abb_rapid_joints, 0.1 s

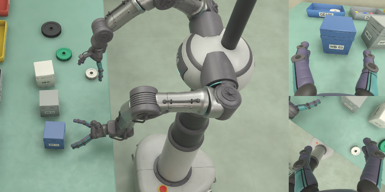R joints 139 -15 11 86 15 -38 56, 406 -38 187, 20 17 -97, 65 -76 0, 82, tips 0 -47 96, 8 46 97, -8 46 97. L joints 98 2 11 95 0 68 78, 461 132 57, 95 -7 -31, -7 -100 0, 83, tips 0 50 96, 8 -49 97, -8 -49 97. Torso joints 355. Camera 460 884 1415, -15 -55 -82, -99 10 12
T_ROB_R: MoveAbsJ [138.6,-15.0,10.9,85.8,15.5,-37.7,56.5], vmax, fine, tool0;
T_ROB_R: g_MoveTo 82.4;
T_ROB_R: Set_thumb [0.0,-47.3,96.2];
T_ROB_R: Set_index [7.6,46.4,96.6];
T_ROB_R: Set_middle [-7.6,46.4,96.6];
T_ROB_L: MoveAbsJ [98.1,1.8,11.4,95.2,-0.4,68.4,77.7], vmax, fine, tool0;
T_ROB_L: g_MoveTo 83.2;
T_ROB_L: Set_thumb [0.0,50.0,96.0];
T_ROB_L: Set_index [7.6,-49.3,96.7];
T_ROB_L: Set_middle [-7.6,-49.3,96.7];
Set_torso [355.1];

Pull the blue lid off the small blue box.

T_ROB_R: MoveAbsJ [138.7,-15.0,10.9,85.8,15.5,-37.7,56.4], vmax, fine, tool0;
T_ROB_R: g_MoveTo 82.2;
T_ROB_R: Set_thumb [0.0,-46.7,96.4];
T_ROB_R: Set_index [7.6,45.9,97.3];
T_ROB_R: Set_middle [-7.6,45.9,97.3];
T_ROB_L: MoveAbsJ [93.4,1.3,11.5,83.7,-1.6,61.9,78.2], vmax, fine, tool0;
